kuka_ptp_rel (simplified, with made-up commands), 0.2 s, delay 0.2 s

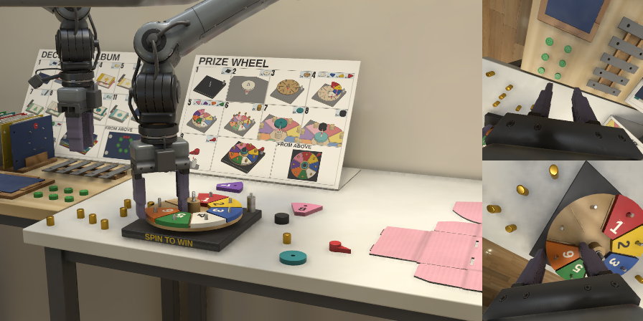R joints 76 -8 -124 104 -62 -21 -24, 229 43 45, 0 0 -100, 70 -71 0, 66. L joints 88 59 -120 113 -61 -13 60, 379 321 109, 0 0 -100, 99 17 0, 38. Torso joints 597. Base. Camera -765 -542 421, 89 39 -24, 40 -92 -1

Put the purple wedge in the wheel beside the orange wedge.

R: PTP_REL {A1 2.08, A2 1.01, A3 3.32, A4 2.96, A5 -3.11, A6 1.52, A7 6.20}
L: PTP_REL {A1 0.00, A2 0.03, A3 -0.01, A4 0.06, A5 -0.01, A6 -0.02, A7 0.02}
